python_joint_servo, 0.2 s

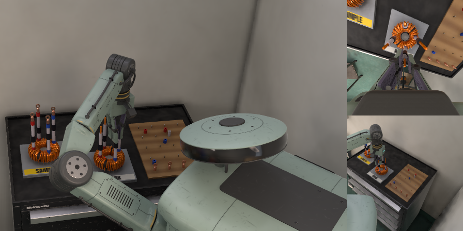R joints -35 118 61 100 -124 -110 -58, 595 -166 147, 0 0 -100, -35 -94 0, 11. Torso joints 618. Base. Camera -288 1022 1244, 41 -72 -56, -83 -56 10
arm.servo_j([-0.605, 2.053, 1.070, 1.737, -2.166, -1.924, -1.013])
arm.gripper.move(0.011)
torso.move(0.618)
base.move(0.000, 0.000, 0.000)

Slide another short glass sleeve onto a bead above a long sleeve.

arm.servo_j([-0.606, 2.052, 1.069, 1.740, -2.166, -1.922, -1.014])
arm.gripper.move(0.022)
torso.move(0.619)
